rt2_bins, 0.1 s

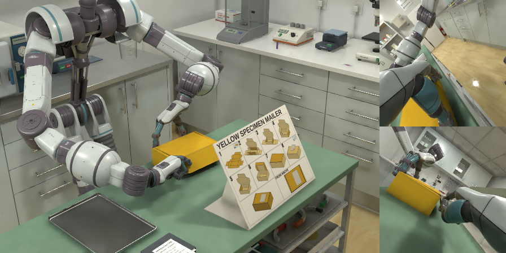R 761 -147 902, 2 62 -79, 5 78 62, 0, tips 44 96 117, 41 126 153, 8 50 80. L 561 -8 946, 10 -2 -100, 16 99 0, 119, tips 19 12 152, 30 -129 154, 5 -130 154. Base. Camera 1962 -1329 1905, -63 65 -42, 72 69 -2

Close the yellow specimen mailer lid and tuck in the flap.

0 128 128 130 128 128 128 255 128 128 128 128 130 128 128 128 128 128 128 128 128 128 128 0 129 129 127 128 128 128 128 128 128 128 128 128
